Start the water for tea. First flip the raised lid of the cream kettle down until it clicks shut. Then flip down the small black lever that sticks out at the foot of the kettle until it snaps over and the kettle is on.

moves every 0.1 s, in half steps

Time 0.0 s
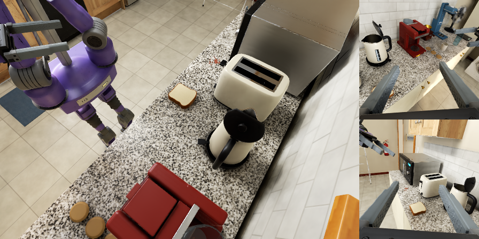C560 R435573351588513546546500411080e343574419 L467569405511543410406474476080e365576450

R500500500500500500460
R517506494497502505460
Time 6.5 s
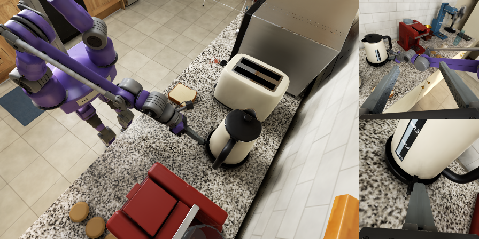C560 R532669321573563473500461408000e398587369 L467569405511543410406474476080e365576450

R498518500
R500514500
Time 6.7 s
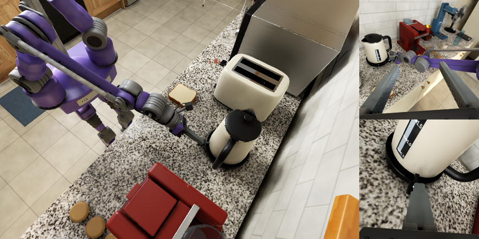C560 R532671321573563473500461408000e399588369 L467569405511543410406474476080e365576450

R500508500
R500500500
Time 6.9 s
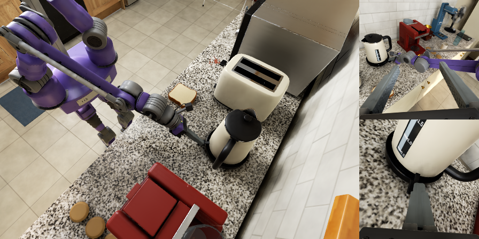C560 R532672321573563473500461408000e399588369 L467569405511543410406474476080e365576450

R498488500
R496474501
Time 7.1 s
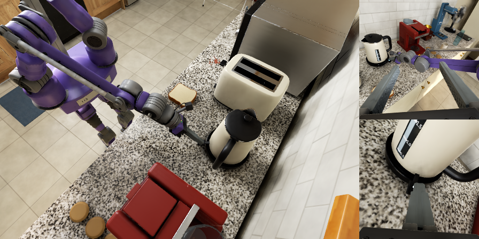C560 R532670321573563473500461408000e399587369 L467569405511543410406474476080e365576450

R490458502
R486452501
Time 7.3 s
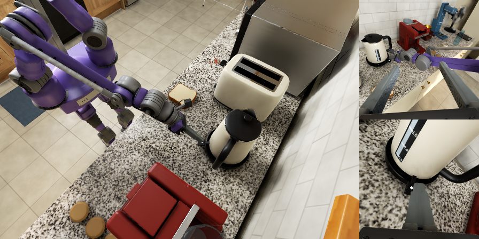C560 R530665322573563473500461408000e396586370 L467569405511543410406474476080e365576450

R490470500
R496490499
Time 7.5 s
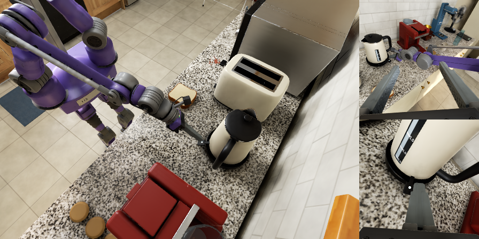C560 R529662322573563473500461408000e394584370 L467569405511543410406474476080e365576450

hold
hold
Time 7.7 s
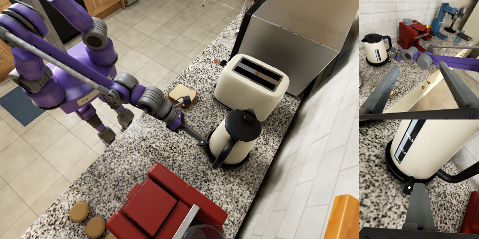C560 R529662321573563473500461408000e394584370 L467569405511543410406474476080e365576450

R485476506500500500540
R468452514500500500540
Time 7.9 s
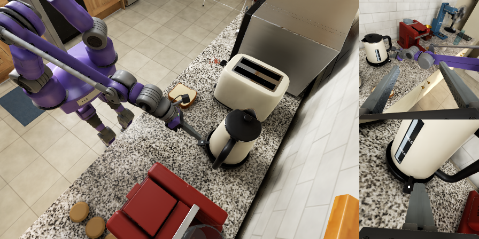C560 R527659322573563473500461408005e392583371 L467569404511543410406474476080e365576450

R451438520500500500540
R438434524500500500540
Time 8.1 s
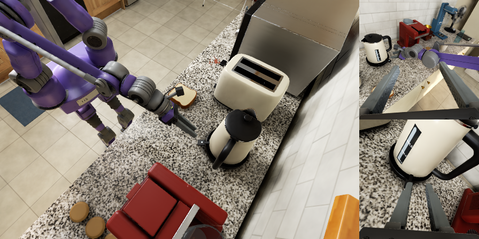C560 R521651325573563473500461408033e386579373 L467569405511543410406474476080e365576450

R429434528500500500540
R423438530500500500539
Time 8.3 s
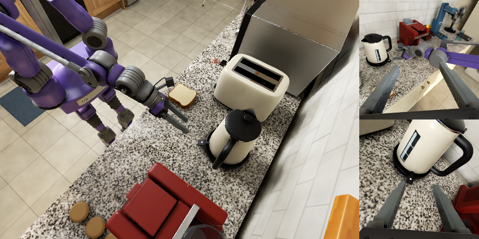C560 R513644328573563473500461408062e377574376 L467569405511543410406474476080e365576450

R421442530
R425444529
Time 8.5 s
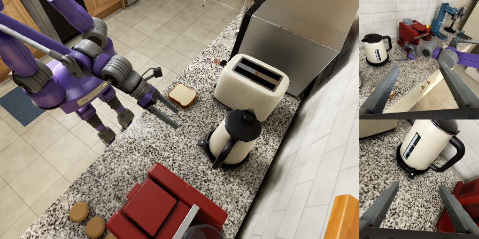C560 R504638331573563473500461408080e367571380 L467569405511543410406474476080e365576450

R442456523
R461472516
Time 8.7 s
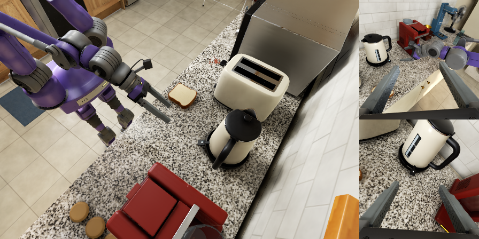C560 R498633333573563473500461408080e359569383 L467569405511543410406474476080e365576450

R482486509
hold
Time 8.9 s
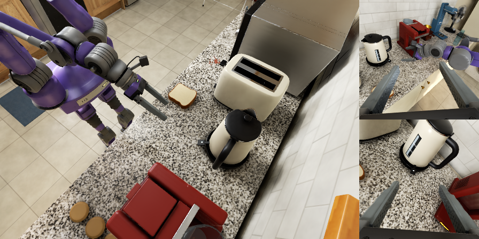C560 R496632334573563473500461408080e355569384 L467569405511543410406474476080e365576450

hold
hold
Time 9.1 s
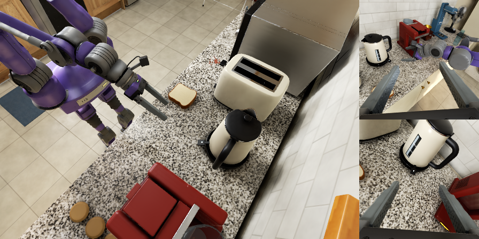C560 R497632334573563473500461408080e355569384 L467569405511543410406474476080e365576450

hold
hold
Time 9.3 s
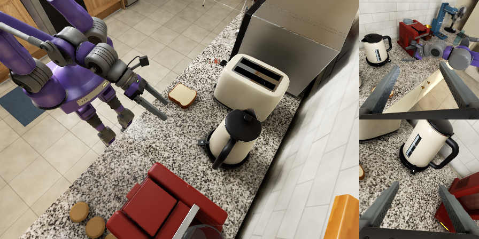C560 R497632334573563473500461408080e356569384 L467569405511543410406474476080e365576450

hold
hold
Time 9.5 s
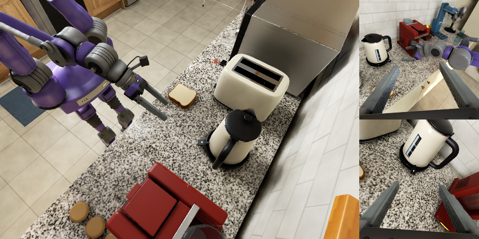C560 R497632334573563473500461408080e356569384 L467569405511543410406474476080e365576450

hold
hold
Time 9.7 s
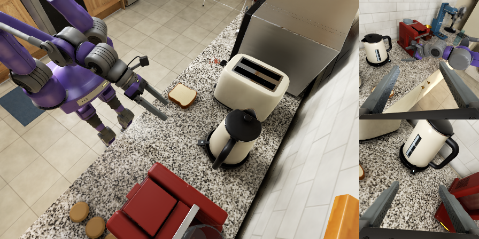C560 R497632334573563473500461408080e356569384 L467569405511543410406474476080e365576450

done
